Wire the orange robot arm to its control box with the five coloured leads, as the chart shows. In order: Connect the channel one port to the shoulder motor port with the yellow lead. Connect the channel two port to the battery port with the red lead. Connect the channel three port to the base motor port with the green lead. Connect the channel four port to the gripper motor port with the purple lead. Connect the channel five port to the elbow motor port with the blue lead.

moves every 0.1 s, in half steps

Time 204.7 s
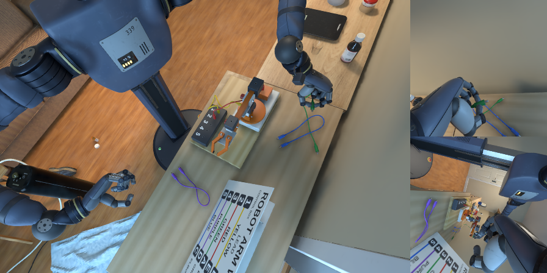C566 R422653279590542496504500600014t517527606i517568608m506543574r490540566l478540559e317598290 L562667344497594467400500510000t518465606i520445608m507455562r490457556l478458551e544592438

L520400538
L516396532
L513392526
L508392517
L501396508e493478511
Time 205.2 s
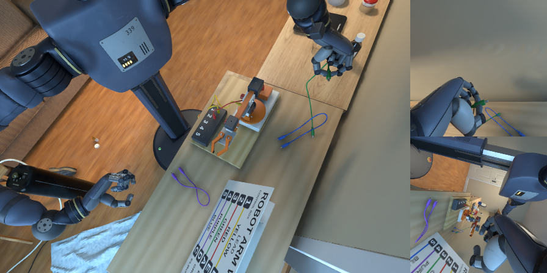C566 R422653279590542496504500600014t517527606i517568608m506543574r490540566l478540559e317598290 L566635353497594467400500510000t518465606i520445608m507455562r490457556l478458551e539590452

L490402497
L482408484t501485492
L471418471t501487493i502512493
L462426459t501492496i501508496
L454434446t501493496i501507496
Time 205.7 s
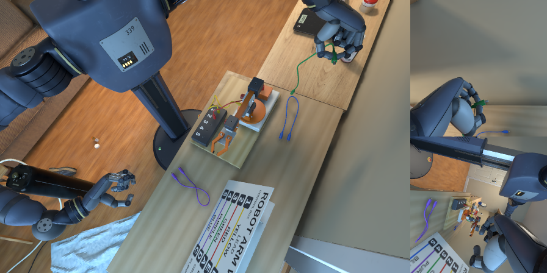C566 R422653279590543496504500600014t517527606i517568608m506543574r490540566l478540559e317598290 L559612346497595468400500510000t518465606i519445608m507455562r490457556l478458551e540581446

L445442437500500502500e506440432
L439450435497496506500
L439454437493490507500t501491495i502508495
L440460443488486513500t501489494i502510494
L445468453484482516500t501488494i503511493
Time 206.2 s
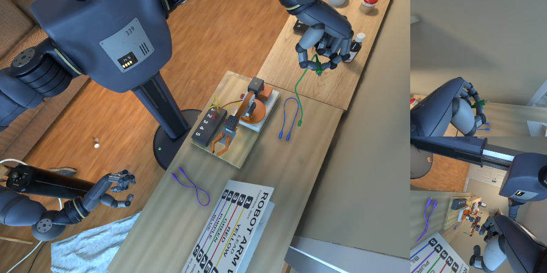C566 R422653279590542496504500600014t517527606i517568608m506543574r490540566l478540559e316598290 L544600330493593463400494503000t518465606i519445608m507455562r490457556l478458551e540567427

L463480472488488513500t501486493i503513492
L487492490495496506500t501485492i503514491
Lt501484491
hold
Li503515490
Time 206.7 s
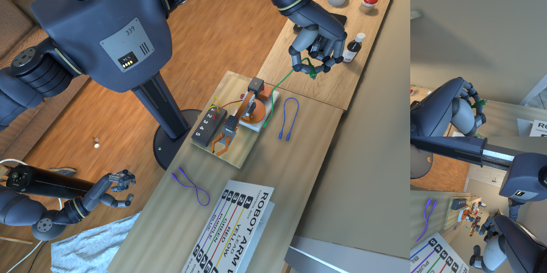C566 R422653279590543496504500600014t517527606i517568608m506543574r490540566l478540559e316598290 L539597326490590457401488498000t518465606i519445608m507455562r490457556l478458551e540565423

hold
hold
hold
hold
L477490487489486511500
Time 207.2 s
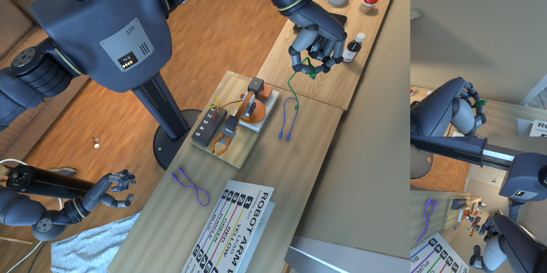C566 R422653279590543496504500600014t517527606i517568608m506543574r490540566l478540559e316598290 L538597326490589456401487497000t518465606i519445608m507455562r490457556l478458551e540565423

L455482475477472524500e494482479
L447482474474464533500
L448484480472460537500
L449486484471460539500
L449488484471460541500
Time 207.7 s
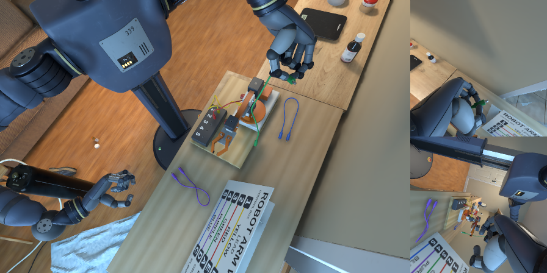C566 R422653279590542496504500600014t517527606i517568608m506543574r490540566l478540559e317598290 L524592319484570430417453471000t518465606i519445608m507455562r490457556l478458551e539562418

L449490484473460543500
L448490482475460543500e496492485
L446490480479462544500e494488483
L444490479481462546500
L444492479480462548500
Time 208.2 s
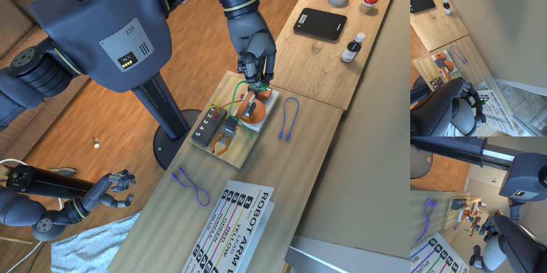C566 R422653279590542496504500600014t517527606i517568608m506543574r490540566l478540559e317598290 L509589313490547412458418461000t518465606i519445608m507455562r490457556l478458551e538560413

L444494479482464550500
L444494479486464553500
L442494479490466553500
L440494477492468553500
L440496475494468554500e495496477
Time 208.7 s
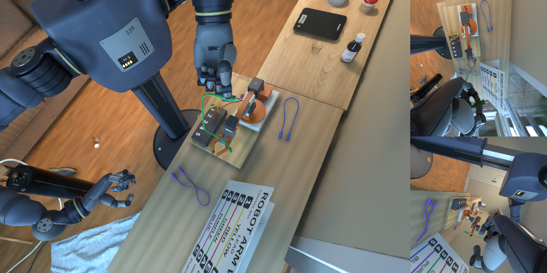C566 R422653279590543496504500600014t517527606i517568608m506543574r490540566l478540559e317598290 L493587307500535406515407465000t518465606i519445608m507455562r490457556l478458551e537560407

L440498475496470556500
L440500477500472556500
L438502475503474559500
L439502473505476559500
L439502473509480559500
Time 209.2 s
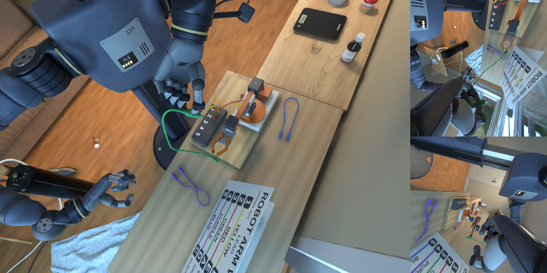C566 R422653279590543496504500600014t517527606i517568608m506543574r490540566l478540559e316598290 L476587300505540409569432474000t518465606i519445608m507455562r490457556l478458551e536561398

L439502473512482558500
L439504473514486556500
L440506475516488556500
L448506476514490550500
L454506479513494542500
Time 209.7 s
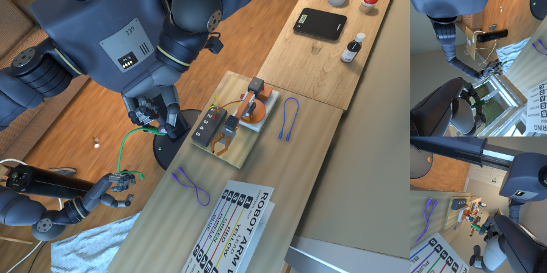C566 R422653279590543496504500600014t517527606i517568608m506543574r490540566l478540559e316598290 L460589293493553416595478478000t518465606i519445608m507455562r490457556l478458551e535567388

L462504482512496536500t501487492i503513491
L469504486509498527500t500491495i502509494
L479504492506498519500t500493497i502507496
L487502494505498513500
L494500497503500506500i499507496
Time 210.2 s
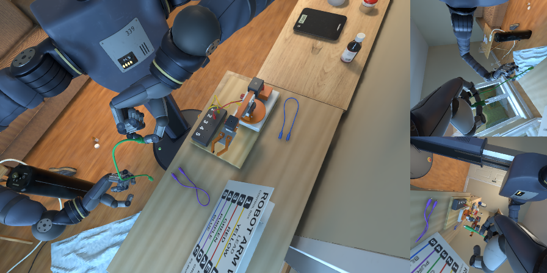C566 R422653279590543496504500600014t517527606i517568608m506543574r490540566l478540559e316598290 L453590290484557420598499479001t518466607i520445608m507455562r490457556l478458551e534572382

hold
hold
hold
hold
hold
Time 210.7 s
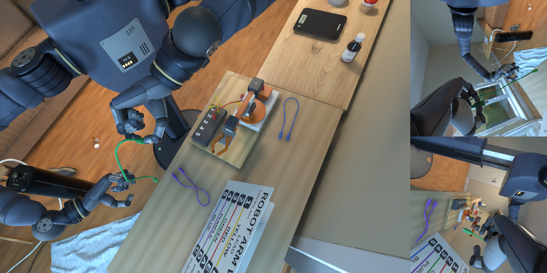C566 R422653279590543496504500600014t517527606i517568608m506543574r490540566l478540559e316598290 L453590290483558420598500479001t517466607i519445608m507455562r490457556l478458551e534573382

hold
hold
Lt501492495i502508495
Lt501491495
hold
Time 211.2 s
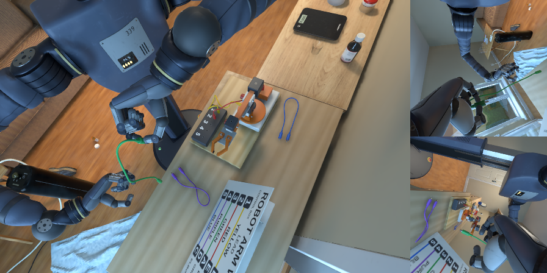C566 R422653279590543496504500600014t517527606i517568608m506543574r490540566l478540559e316598290 L453590290483558420598500479001t518466606i520445608m507455562r490457556l478458551e534573382

Li501509495
hold
hold
hold
hold
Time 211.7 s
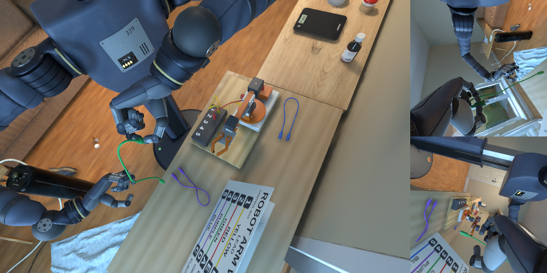C566 R422653279590543496504500600014t517527606i517568608m506543574r490540566l478540559e316598290 L453590290483558420598500479001t518466606i520445608m507455562r490457556l478458551e534573382

hold
hold
hold
hold
hold
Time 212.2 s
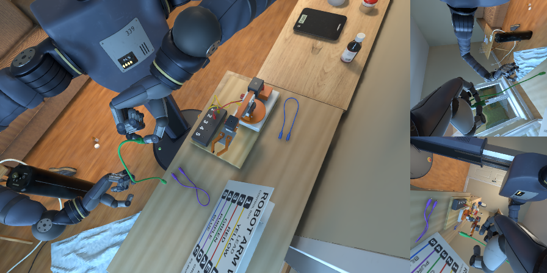C566 R422653279590543496504500600014t517527606i517568608m506543574r490540566l478540559e316598290 L453590290483558420598500479001t518466606i520445608m507455562r490457556l478458551e534573382

hold
hold
hold
hold
hold
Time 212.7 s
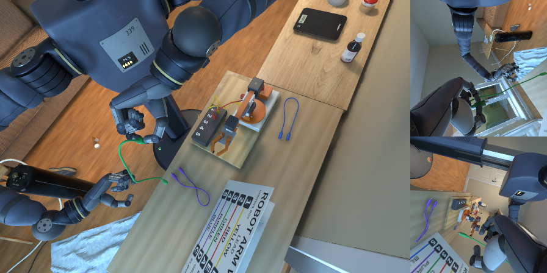C566 R422653279590543496504500600014t517527606i517568608m506543574r490540566l478540559e316598290 L453590290483558420598500479001t518466606i520445608m507455562r490457556l478458551e534573382

hold
hold
hold
hold
hold
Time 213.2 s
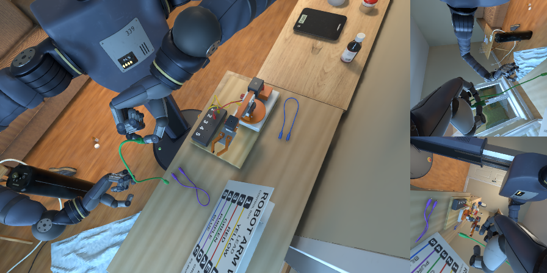C566 R422653279590543496504500600014t517527606i517568608m506543574r490540566l478540559e316598290 L453590290483558420598500479001t518466606i520445608m507455562r490457556l478458551e534573382

hold
hold
hold
hold
hold
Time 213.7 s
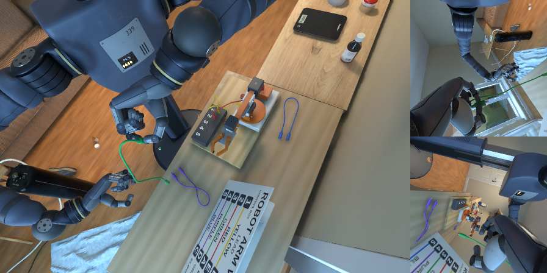C566 R422653279590543496504500600014t517527606i517568608m506543574r490540566l478540559e316598290 L453590290483558420598500479001t518466606i520445608m507455562r490457556l478458551e534573382

hold
hold
Lt502491496
hold
hold
hold
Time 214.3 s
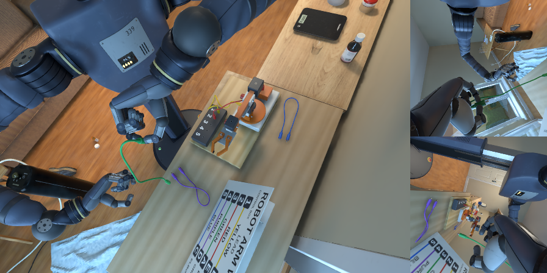C566 R422653279590543496504500600014t517527606i517568608m506543574r490540566l478540559e316598290 L453590290483558420598500479000t518466607i520445608m507455562r490457556l478458551e534573382

hold
hold
hold
hold
hold
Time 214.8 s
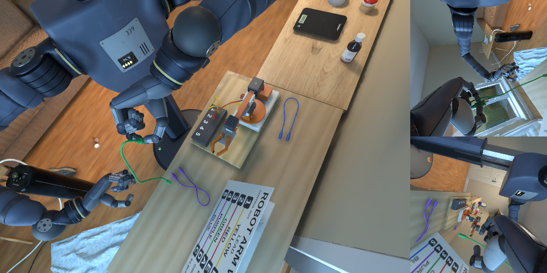C566 R422653279590543496504500600014t517527606i517568608m506543574r490540566l478540559e316598290 L453590290483558420598500479000t518466607i520445608m507455562r490457556l478458551e534573382

R506506505
R513514510
R522524515
R532532520498500500500
R539538525498500502500
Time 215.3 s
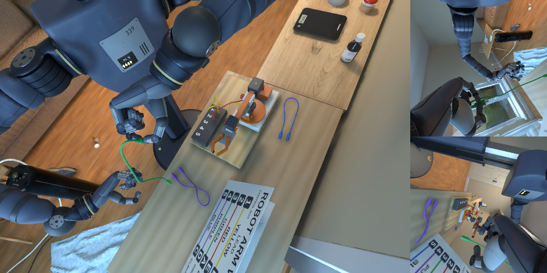C566 R426658282590542496504501600014t517527606i517568608m506543574r490540566l478540559e320598287 L453590290483558420598499479000t519466607i520445608m507455562r490457556l478458551e534572382

R543540525
R542534521
R539524514498500500500
R537512508
R534506504
